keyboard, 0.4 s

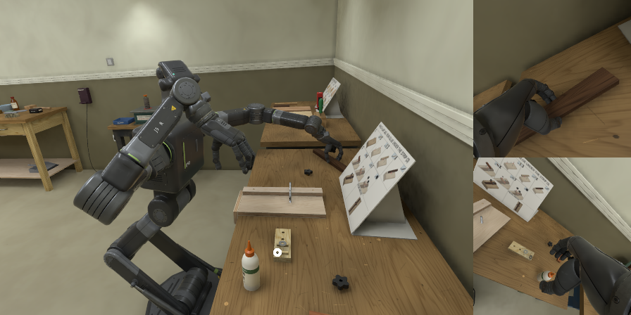R -33 304 715, -1 100 0, 98 1 -22, 62, tips 15 8 124, 21 85 125, 4 85 125, -12 86 122, -28 88 109. L 450 586 1369, 1 100 0, -98 1 -22, 34, tips 15 -22 124, 23 -71 125, 6 -71 125, -10 -40 59, -21 -40 54. Base. Camera 1466, -3 37 93, 100 7 0

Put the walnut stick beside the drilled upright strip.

L> d1 r32 s1 x15 ring 0 0 -2 little 0 -1 -1
